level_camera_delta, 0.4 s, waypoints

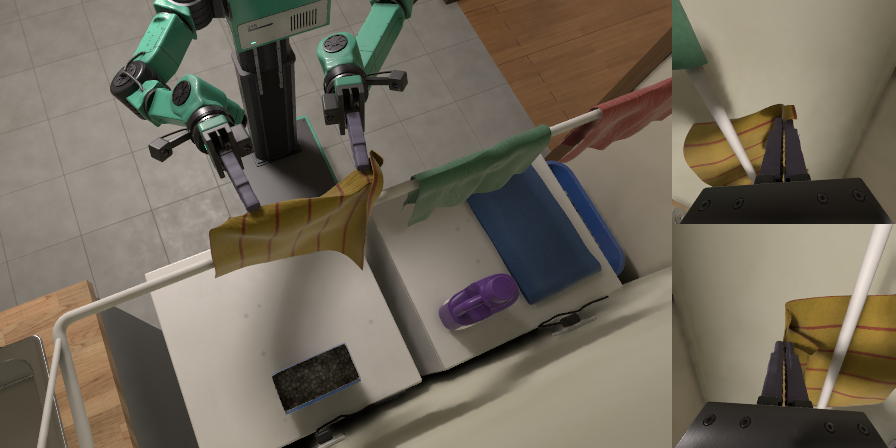R -76 617 247, 44 -27 -86, 11 96 -24, 2. L 71 616 309, 11 -25 -96, -10 -97 24, 2. Camera 2245, 5 94 34, 100 -6 0

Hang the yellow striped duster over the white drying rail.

R490535525504500503503 L490540525504500502498
